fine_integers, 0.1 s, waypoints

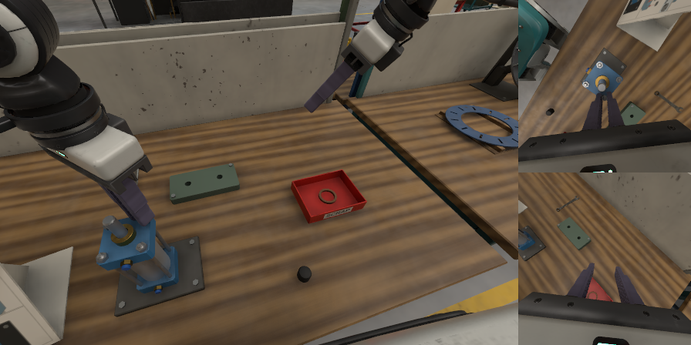R 539 -226 259, 35 35 -87, 70 -71 0, 50. L 365 136 192, 0 0 -100, 64 77 0, 12. Base. Camera 147 -15 494, 66 -14 -74, -20 -98 0
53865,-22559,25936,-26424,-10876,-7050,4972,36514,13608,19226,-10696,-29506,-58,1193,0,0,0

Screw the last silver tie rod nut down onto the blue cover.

53928,-22604,25910,-26339,-10924,-7052,4972,36651,13380,19241,-10742,-29571,58,2094,45,-4,-5
